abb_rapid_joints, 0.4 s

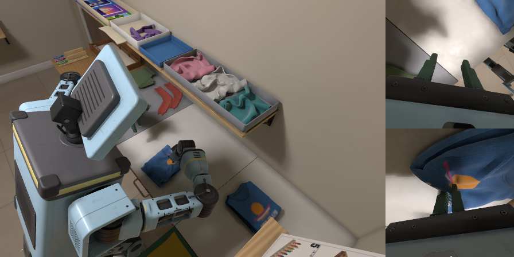R joints 95 22 -93 89 86 -56 -33, 485 13 784, -5 46 -89, -100 -10 0, 9. L joints 98 64 -81 124 85 -80 4, 407 251 882, 0 -17 -98, -82 -56 10, 50. Torso joints 416. Base. Camera 89 -568 1831, 44 49 -75, 77 -64 3
T_ROB_R: MoveAbsJ [95.1,22.3,-92.7,88.6,85.8,-55.7,-32.8], vmax, fine, tool0;
T_ROB_R: g_MoveTo 8.6;
T_ROB_L: MoveAbsJ [97.9,63.8,-80.9,124.1,84.9,-80.0,4.1], vmax, fine, tool0;
T_ROB_L: g_MoveTo 50.3;
Set_torso [415.7];
Set_base [0.0,0.0,0.0];

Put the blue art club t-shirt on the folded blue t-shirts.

T_ROB_R: MoveAbsJ [95.7,22.7,-92.5,89.8,85.8,-56.4,-31.9], vmax, fine, tool0;
T_ROB_R: g_MoveTo 7.3;
Set_base [0.1,0.0,0.0];
